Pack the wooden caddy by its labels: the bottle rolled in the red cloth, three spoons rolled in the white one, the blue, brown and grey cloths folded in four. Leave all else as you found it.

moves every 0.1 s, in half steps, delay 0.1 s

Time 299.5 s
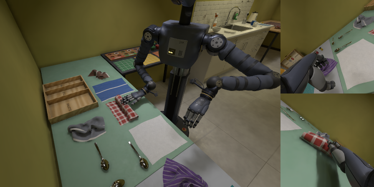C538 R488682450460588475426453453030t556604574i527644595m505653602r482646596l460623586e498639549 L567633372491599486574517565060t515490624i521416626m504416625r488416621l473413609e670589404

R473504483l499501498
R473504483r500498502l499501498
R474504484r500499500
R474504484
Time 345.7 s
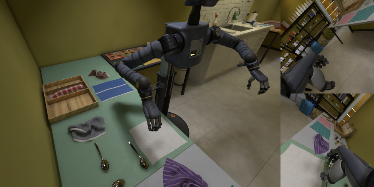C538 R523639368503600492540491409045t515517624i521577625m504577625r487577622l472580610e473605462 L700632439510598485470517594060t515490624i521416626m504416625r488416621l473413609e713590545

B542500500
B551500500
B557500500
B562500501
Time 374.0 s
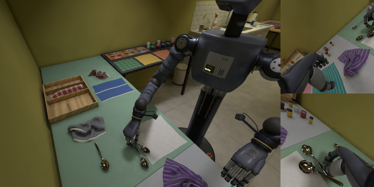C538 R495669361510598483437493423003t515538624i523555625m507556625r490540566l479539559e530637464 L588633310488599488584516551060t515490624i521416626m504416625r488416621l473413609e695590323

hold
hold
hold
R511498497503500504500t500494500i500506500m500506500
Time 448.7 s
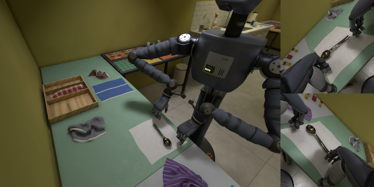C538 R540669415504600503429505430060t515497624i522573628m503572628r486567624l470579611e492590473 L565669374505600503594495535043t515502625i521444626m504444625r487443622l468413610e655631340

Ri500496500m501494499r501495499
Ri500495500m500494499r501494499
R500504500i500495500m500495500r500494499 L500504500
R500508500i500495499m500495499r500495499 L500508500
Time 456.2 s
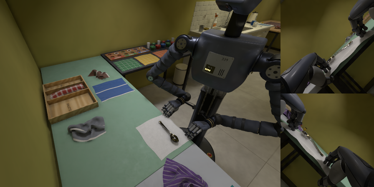C538 R553678424437567461455428447043t515497624i521556625m504556626r487556622l470579611e526632485 L579678383437567461566573518015t518474626i521443626m504444625r487443622l472426611e685635359

Lt502488498i499505498
Lt502489498i500504499
Li501503499
hold
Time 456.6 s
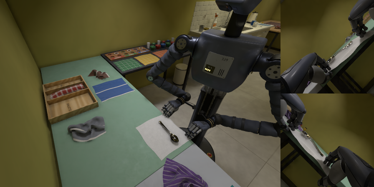C538 R553678424437567461455428447043t515497624i521556625m504556626r487556622l470579611e526632485 L579678383437567461566573518001t520460624i521443626m504444625r487443622l472426611e685635359

Li501502499
Rt502511501
Rt502518501 Li500504498
Rt501515502 Li499506498
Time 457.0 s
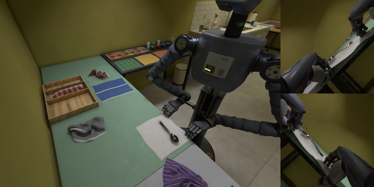C538 R553678424437567461455428447034t516507625i521556625m504556626r487556622l470579611e526632485 L579679383437567461566573518000t520459624i522442626m504444625r487443622l472426611e685635359

Rt500513501 Li498507498
Rt501512500 Li498506498
Rt502514499
Rt502513499 Li500506498
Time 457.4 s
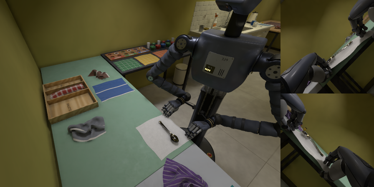C538 R553678424437567461455428447017t517523626i521556625m504556626r487556622l470579611e526632485 L579679383437567461566573518000t520459624i520443626m504444625r487443622l472426611e685635360

Rt501511499
Rt501510499 Li501505499
Rt501510499
Rt501509499 Li501505499
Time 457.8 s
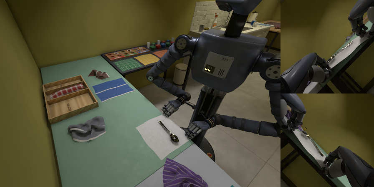C538 R553678424437567461455428447002t519538625i521556625m504556626r487556622l470579611e526632485 L579678383437567461566573518000t520459624i521443626m504444625r487443622l472426611e685635359

Rt501506499 Li500506498
Li500507497
Li499507498
Rt495502501i500495500m500495500r500495500l503504498 Lt495498500i499502499m500505500r500505500l501498499
Li499501500
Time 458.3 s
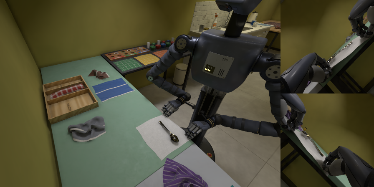C538 R553678424437567461455428447000t519542624i521555626m504555626r487555622l471579611e526632485 L579678383437567461566573518000t519458624i522443626m504445625r487444622l472426610e685635359

Rt496504500i500494499m500494499r500495500l502502498 Lm500505500r500505500l500499499
Rt499505499i499493498m500499499r500494500l500497499 Lt498497500m500500499r500506500l500502499
Rt500505498i499495499m500497499l500490500 Lt499496500l500504500
Rt501507497i499494498m500497499l500483500 Ll500505500
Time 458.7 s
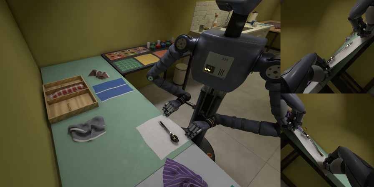C538 R553678424437567461455428447000t515544625i521552626m504552626r487548622l472577609e526632485 L579679383437567461566573518000t516456625i521442626m503445626r487452622l472427609e685635360

Rm500497499l500478500 Ll500505500
Rt501507497l500478500 Lt500497498i500506498m501503499r501499500l500511500
Rl501485500 Lt500494497i500508498m501504499l500518500
Ll501516500
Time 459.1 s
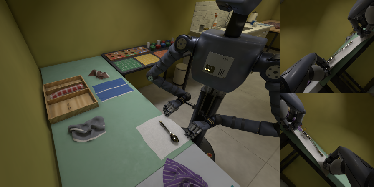C538 R553678424437567461455428447000t515544624i521553626m504551626r487546622l472550610e526632485 L579678383437567461566573518000t516455624i522443626m504445626r488452622l471443610e685635360

hold
hold
R498502499 L498502499
R498500499e504498513 L498500499
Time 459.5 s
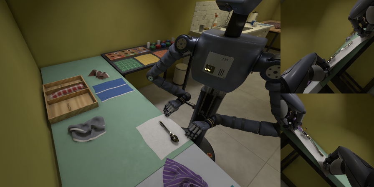C538 R553678424437567461455428447000t515544624i521553626m504551626r487546622l473549609e526632485 L579678383437567461566573518000t516456624i522443626m504446626r488451622l473449609e685635359

R498498499e506498519 L500498500
R499496502e505498516 L500496500
R500496500t501508498i499494498m500497499e503498515 L501494498
R500496500t501509497i499493497e504498513 L499494497t500492497i499507497
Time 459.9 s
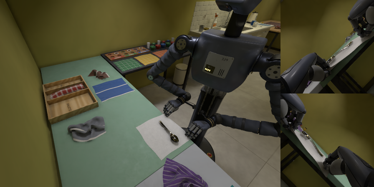C538 R553677424437567461455428447000t514544624i521552626m504550625r487546622l473549609e527632488 L579678383437568461567572518000t516456624i522443626m504447625r488451622l473449609e686635359

Rt502510496i499492497m500497498e503498508 Lt500491497i499508497m500503499
Rt502511496 Lt500490496m500503498
Rt502512495i499491497 Lt500489496i499509497
Rt502513495m501497498 Lt501488495i499510496
Rt502514494i499490496m501496498 Lt501487495m500504498
Rt503515494i499489496 Lt501486494i499511496
Rt503516494 Lt501485494i499512496
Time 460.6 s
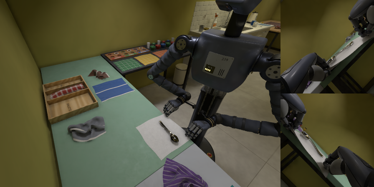C538 R553677424437567461455428447000t514546624i521553626m504551625r487546622l473549609e528632489 L579677382437568461567572518000t516454624i521443626m504447625r488451622l473449609e686635359

hold
Rt502510497i500491497m500497499r500503500l500501500
Rt502508497i500492497r500505500l500504500
Rt502506498i500493498m500498499
Rt501505498i499494498
Rt501507498m500498499
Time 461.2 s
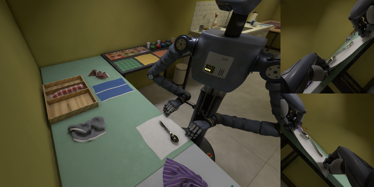C538 R553677424437567461455428447000t514544624i521552626m504550625r487551622l472553609e528632489 L579677382437568461567572518000t516454624i521443626m504447625r488451622l473449609e686635359

Rt501506498
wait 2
R500498500t501502499i500498499m500501500r500503501l499503501
Rt501484502i500515502m500514502r499515503l496515502e504498513
R500496500t501467502i502538501m499533502r499535502l498532501
Rt501458500i500536500m500541500r500537500l501534498e505498516
R500498500t500467498i499522498r502525498l502522496
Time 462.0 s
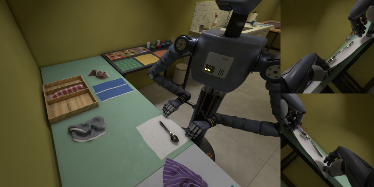C538 R553676424437568461455428447052t515515627i522584628m503581628r486583625l470583611e529632492 L579677382437568461567572518000t516454624i521443626m504447625r488451622l473449609e686635359

Ri499512498m501516498r502512498l502512496
Rr501507498l501508497
Ri500505499
Ri500499500m500493500r499495500
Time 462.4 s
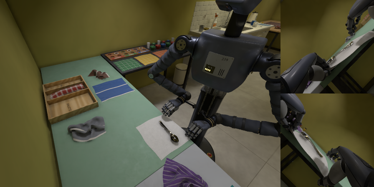C538 R553676424437567461455428447083t515497624i521595626m504596626r488596622l472595607e529632492 L579677382437568461567572518000t516454624i521443626m504447625r488451622l473449609e686635359

Ri500492501r498492501
Ri502492501m498497502r497492501
Ri502492501m499497502r497493501
Ri501493500m499497501r499494500
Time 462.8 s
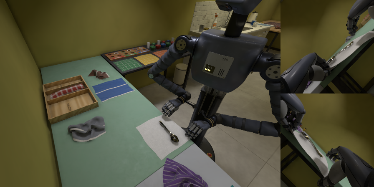C538 R553676424437567461455428447078t515497624i522588627m503591627r485588623l472597606e529632492 L579677382437568461567572518000t516454624i521443626m504447625r488451622l473449609e686635359

Ri500494500m500495500r500494500
Ri500495500m500495500r500494500
Ri500496501m500495501r500495501
Ri500496501m500495501r500495501
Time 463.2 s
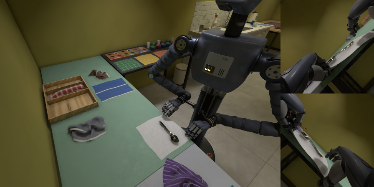C538 R553676424437567461455428447070t515497624i523580627m503584628r485580623l471597606e529632492 L579677382437568461567572518000t516454624i521443626m504447625r488451622l473449609e686635359

Ri500495500m500495500r500495500
Ri499493500m500494500r500494500
Ri499494500m500494500r501494500
Ri499495500m500495500r501495500
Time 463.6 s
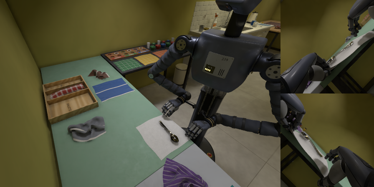C538 R553676424437567461455428447064t515497624i522574628m503578628r485574624l471597606e529632492 L579677382437568461567572518000t516454624i521443626m504447625r488451622l473449609e686635359

Ri500494499m500494500r501494500
R498500499i500493499m501494499r500494499e503500506
R496502498i500494499m501494499r500494499e505498512
R497504496i499495499m501494499r500494499e505498512
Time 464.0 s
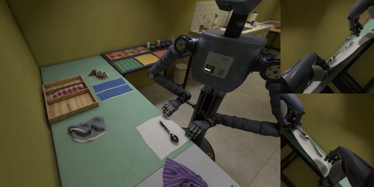C538 R553676423437568461455428447056t515497624i522566627m503571628r486567623l471597606e530631494 L579677382437568461567572518000t516454624i521443626m504447625r488451622l473449609e686635359

R496504495i499495499m500495499r501495499e506500510
R496504495m500495499r501495499e505500512
R497502496500498500500i500496499m500495499r501495499e505498512
R497502496i500496500m500495500e506498510
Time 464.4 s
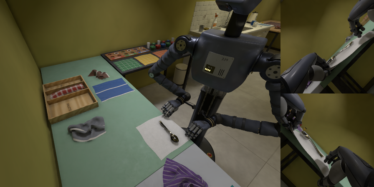C538 R552677422437568461455428447050t515497624i521561626m504564626r487561622l472597606e531631496 L579677382437568461567572518000t516454624i521443626m504447625r488451622l473449609e686635359

Rm500495499e508500511
Ri500498500m500495499r500499500
hold
hold
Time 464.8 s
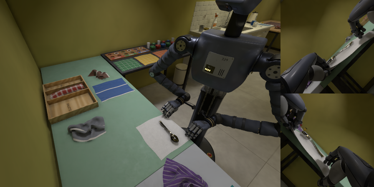C538 R551678422438567461456428447045t515497624i521557626m504557625r488558621l472597606e532631497 L579677382437568461567572518000t516454624i521443626m504447625r488451622l473449609e686635359

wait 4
R498500499
R496502498499500502500e509500509
R496502498e513500514
R498502499e510500512
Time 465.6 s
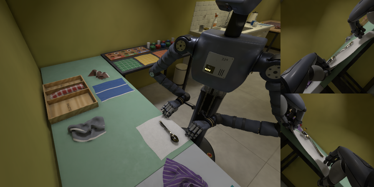C538 R551678422437567460456427447045t515497624i521557626m504557625r488558621l472597606e533631499 L579677382437568461567572518000t516454624i521443626m504447625r488451622l473449609e686635359

R498502499498500499500e509500509
R496502498e509500509
R498500499
hold
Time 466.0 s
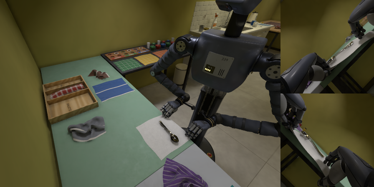C538 R550678422437567460456427448045t515497624i521557626m504557625r488558621l472597606e535631501 L579677382437568461567572518000t516454624i521443626m504447625r488451622l473449609e686635359

hold
hold
Rt502514501
Rt502518501
Rt502517501
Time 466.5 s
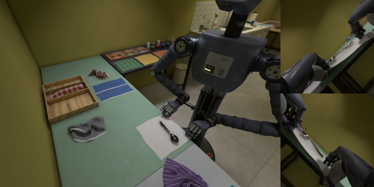C538 R550678422437567460456427448031t517511625i521557626m504557625r488558621l472597606e535631501 L579677382437568461567572518000t516454624i521443626m504447625r488451622l473449609e686635359

Rt502513499
hold
hold
hold
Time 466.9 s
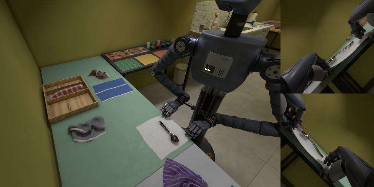C538 R550678421437567460456427448021t518521624i521557626m504557625r488558621l472597606e535631501 L579677382437568461567572518000t516454624i521443626m504447625r488451622l473449609e686635359

hold
hold
Rt498487500
hold
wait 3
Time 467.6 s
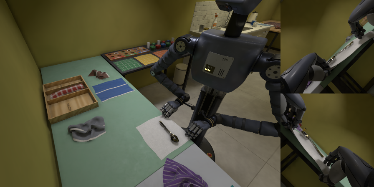C538 R550678421437567460456427448034t517508624i521557626m504557625r488558621l472597606e535631501 L579677382437568461567572518000t516454624i521443626m504447625r488451622l473449609e686635359

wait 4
R501496498
R505492496
R509494491504498502500
R513498489504496505500
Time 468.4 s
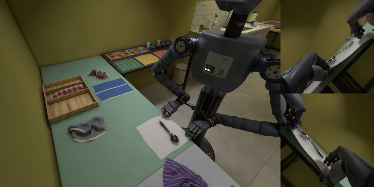C538 R551677421437567460456427447034t517508624i521557626m504557625r488558621l472597606e535631500 L579677382437568461567572518000t516454624i521443626m504447625r488451622l473449609e686635359

R513498484504494505500
R514500482505494503500
R512500486505496503500
R507502490504496502500
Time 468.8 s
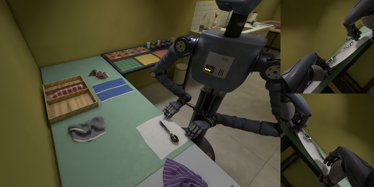C538 R554677417437567460460428443034t517508624i521557626m504557625r488558621l472597606e536633499 L579677382437568461567572518000t516454624i521443626m504447625r488451622l473449609e686635359

R503506495502498501500
R501508498
hold
hold
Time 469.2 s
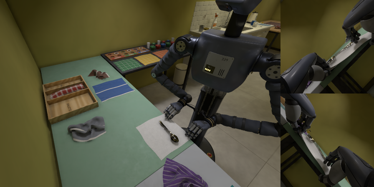C538 R555678416437566460462429441034t517508624i521557626m504557625r488558621l472597606e537634498 L579677382437568461567572518000t516454624i521443626m504447625r488451622l473449609e686635359

hold
Rt501512501
hold
Rt501512500
Rt502511499
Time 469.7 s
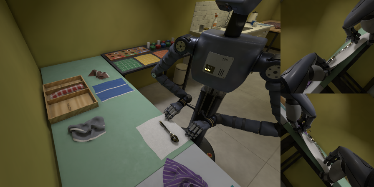C538 R555678416437567460462429442023t518519625i521557626m504557625r488558621l472597606e537634498 L579677382437568461567572518000t516454624i521443626m504447625r488451622l473449609e686635359

hold
Rt501505500
hold
hold
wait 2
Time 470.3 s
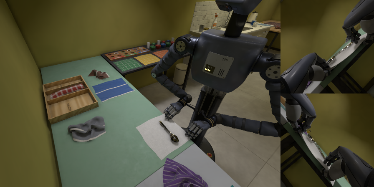C538 R555678416437567460462429442015t519527625i521557626m504557625r488558621l472597606e537634498 L579677382437568461567572518000t516454624i521443626m504447625r488451622l473449609e686635359

R500502500
R502502501
R504502502
R506500505
R506500505
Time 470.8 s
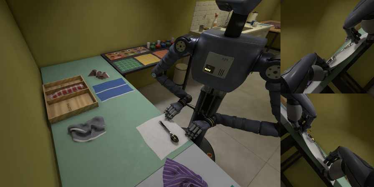C538 R555678417437566460462429442015t519527625i521558626m504557625r488558621l472597606e537634498 L579677382437568461567572518000t516454624i521443626m504447625r488451622l473449609e686635359

R505500503
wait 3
Rt500501500
Rt500508500
hold
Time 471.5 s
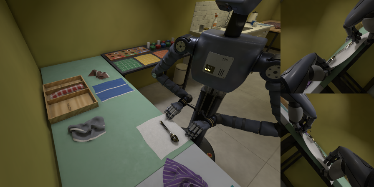C538 R556678417437567460462429442013t519529625i521558626m504557625r488558621l472597606e538634498 L579677382437568461567572518000t516454624i521443626m504447625r488451622l473449609e686635359

Rt500508500
Rt501510499
hold
hold
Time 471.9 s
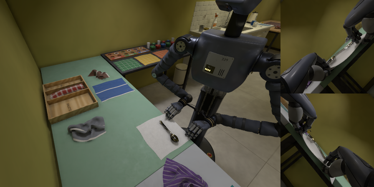C538 R556678417437567460462429442003t520539624i521558626m504557625r488558621l472597606e538634498 L579677382437568461567572518000t516454624i521443626m504447625r488451622l473449609e686635359

hold
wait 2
R500498500t495503500i500494499m500495500r500495500l501496502
R502496501
R502496501t496504500i500494500m500495500r500495500
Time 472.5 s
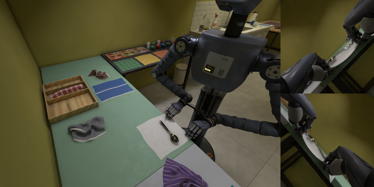C538 R556678417437566460462429442000t516542625i521556626m504553625r488554622l472594608e537634498 L579677382437568461567572518000t516454624i521443626m504447625r488451622l473449609e686635359

R502496501i500493499m500495500r500495500l500497501
R502496501i500492499m500494500r500495500l500492501
R501496503t500504498i499494498m500498499r500495500l500488501
Rt500512496i498491497m501497498l500483500
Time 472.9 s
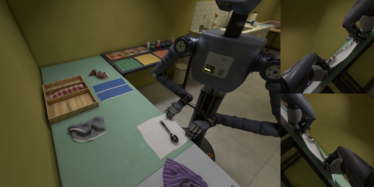C538 R556677418437567460462429441000t515540626i522552626m503549626r488548622l472584609e537634499 L579677382437568461567572518000t516454624i521443626m504447625r488451622l473449609e686635359

Rt501520493i498489496m501496497l500479500
Rt502522492i499488496l500476500
Rm500495497l500477500
Rt502521492
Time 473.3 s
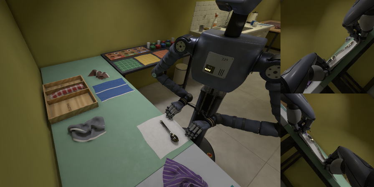C538 R556677418437567460462429441000t515542625i522552626m504550626r488547622l471556610e537634499 L579677382437568461567572518000t516454624i521443626m504447625r488451622l473449609e686635359

hold
hold
R499494497503500495500 L498494499502500496500
R497486496506500492500 L496486498504500493500
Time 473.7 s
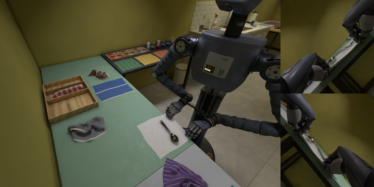C538 R556677418438568461460430441000t516542625i522553626m503549625r488547622l472549609e537633499 L578677382438568461567572519000t516454624i521443626m504447625r488451622l473449609e686635359

R493480496509500487500 L493480496506500488500
R489478494511500483500 L490474493508500484500
R486480493512500481500 L489474492509500482500
R486482493512500481500e475484500 L489478492512500481500
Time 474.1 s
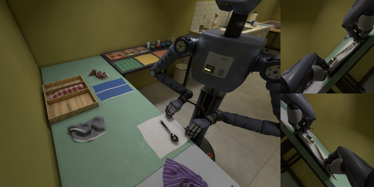C538 R554673417446578467453440436000t516542625i522553626m503549625r488547622l472549609e533630501 L577672381446577466575562523000t516454624i521443626m504447625r488451622l473449609e687634358

R489484492512500481500 L488480494512500481500
R487484491512500481500 L487480491512500481500
R486486493512500481500 L487482491512500481500
R486488493510500480500 L489484492512500481500
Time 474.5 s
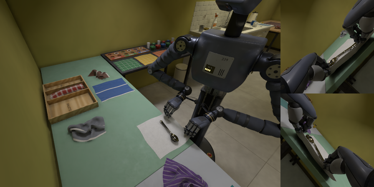C538 R552670415458587475445454431000t516543625i522553626m503549625r488547622l472549609e528627501 L574668380458587474583548528000t516454624i521443627m504447625r488451622l473449609e683634355

R487488491510500480500 L487486491512500481500
R489488492511500483500 L486486493512500481500e464502479
R488488494511500483500 L486484493512500481500
R486490493512500481500 L487486491510500480500
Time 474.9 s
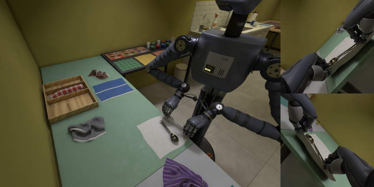C538 R549667413473595483439470427000t516543625i522553626m503549625r488547622l472549609e524624500 L572665378473595483589531532000t516454624i521442627m504447625r488451622l473449609e676634351

R486492493512500481500 L485488490510500480500
R487492491512500481500 L485490490512500481500
R487494491512500481500e473484486 L485492490512500481500
R487496491512500481500 L485494490512500481500
